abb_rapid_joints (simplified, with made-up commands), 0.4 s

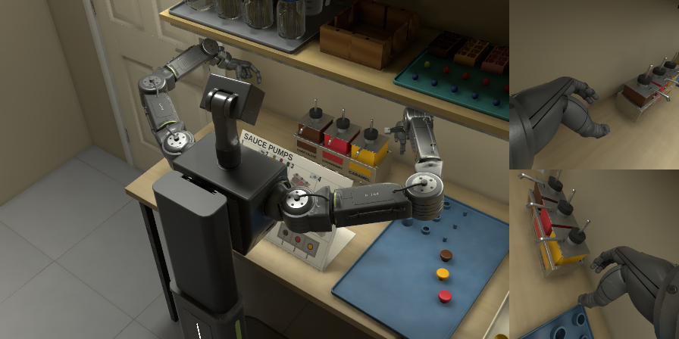R joints 104 59 -98 95 98 -56 -1, 576 -243 228, 1 0 -100, 81 59 1, 51, tips 13 8 105, 20 71 105, 5 71 106, -9 34 55, -18 33 50. L joints 101 65 -100 67 141 -63 -11, 580 358 243, -16 -62 -76, -97 26 0, 49, tips 13 -8 104, 20 -70 106, 5 -70 106, -8 -34 55, -18 -33 50. Torso joints 731. Base. Camera -767 -805 1391, 56 50 -66, 62 -78 -6
T_ROB_R: MoveAbsJ [104.4,58.9,-98.0,95.0,97.8,-56.2,-0.6], v10, fine, tool0;
T_ROB_R: g_MoveTo 50.8;
T_ROB_R: Set_thumb [12.8,7.6,104.8];
T_ROB_R: Set_index [19.9,70.8,105.2];
T_ROB_R: Set_middle [5.2,71.1,105.7];
T_ROB_R: Set_ring [-8.5,33.8,55.3];
T_ROB_R: Set_little [-18.0,32.6,49.9];
T_ROB_L: MoveAbsJ [100.6,65.4,-100.3,66.7,140.5,-63.0,-11.3], v10, fine, tool0;
T_ROB_L: g_MoveTo 49.0;
T_ROB_L: Set_thumb [12.6,-8.4,104.5];
T_ROB_L: Set_index [20.3,-69.7,105.7];
T_ROB_L: Set_middle [5.3,-70.2,105.5];
T_ROB_L: Set_ring [-8.2,-33.9,55.5];
T_ROB_L: Set_little [-17.8,-32.6,49.9];
Set_torso [730.8];
Set_base [0.0,0.0,0.0];

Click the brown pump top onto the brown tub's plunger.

T_ROB_R: MoveAbsJ [101.5,73.6,-98.9,102.8,93.2,-54.1,0.5], v300, fine, tool0;
T_ROB_R: g_MoveTo 50.9;
T_ROB_R: Set_thumb [13.2,7.5,104.7];
T_ROB_R: Set_index [19.9,70.6,105.2];
T_ROB_R: Set_middle [4.3,70.6,105.7];
T_ROB_R: Set_little [-17.9,32.7,49.9];
T_ROB_L: g_MoveTo 48.8;
T_ROB_L: Set_thumb [12.9,-7.7,104.5];
T_ROB_L: Set_index [20.3,-69.5,105.7];
T_ROB_L: Set_middle [5.2,-70.3,105.5];
T_ROB_L: Set_little [-17.5,-32.5,49.8];
Set_base [-0.1,0.0,0.0];
